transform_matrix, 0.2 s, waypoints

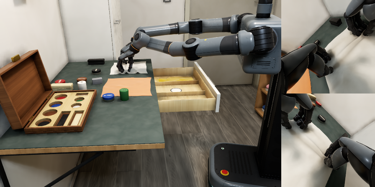R 814 -204 815, 2 1 -100, 90 43 2, 3, tips 18 37 121, 24 57 123, 6 57 123, -13 55 121. L 773 -46 816, 1 0 -100, -100 -9 -1, 23, tips 17 -29 123, 25 -68 125, 6 -67 125, -14 -65 121. Base. Camera 309 1309 1296, 24 -88 -41, -97 -25 -4
right matrix: -0.428 0.904 0.019 0.814 0.904 0.428 0.008 -0.204 -0.001 0.020 -1.000 0.815; gripper: 0.003; thumb: 0.018 0.037 0.121; index: 0.024 0.057 0.123; middle: 0.006 0.057 0.123; ring: -0.013 0.055 0.121
left matrix: 0.087 -0.996 0.014 0.773 -0.996 -0.087 0.001 -0.046 0.000 -0.014 -1.000 0.816; gripper: 0.023; thumb: 0.017 -0.029 0.123; index: 0.025 -0.068 0.125; middle: 0.006 -0.067 0.125; ring: -0.014 -0.065 0.121
base: 0.000 0.000 0.000

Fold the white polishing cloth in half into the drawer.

right matrix: -0.428 0.904 0.018 0.815 0.904 0.428 0.008 -0.205 -0.001 0.019 -1.000 0.814; gripper: 0.008; thumb: 0.017 0.032 0.123; index: 0.024 0.058 0.124; middle: 0.006 0.056 0.124; ring: -0.013 0.051 0.121
left matrix: 0.087 -0.996 0.012 0.773 -0.996 -0.087 0.002 -0.046 -0.001 -0.012 -1.000 0.814; gripper: 0.025; thumb: 0.016 -0.025 0.124; index: 0.025 -0.066 0.125; middle: 0.006 -0.066 0.125
